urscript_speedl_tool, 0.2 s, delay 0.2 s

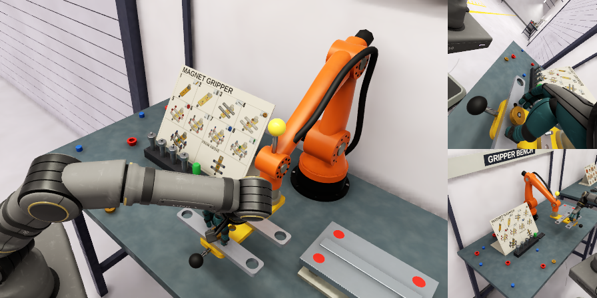R -7 610 517, 1 100 0, -48 0 88, 46, tips 13 10 104, 18 69 105, 3 69 105. Base. Camera 782, 1 60 80, 100 -1 0

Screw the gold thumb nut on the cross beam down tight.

speedl(in_tool([-0.004, -0.002, 0.005, 0.00, 0.00, 0.00]), a=5)
rq_move(108)
set_thumb([0.000, 0.000, 0.000])
set_index([0.000, 0.000, 0.000])
set_middle([0.000, 0.000, 0.000])
set_base([0.000, 0.000, 0.00])
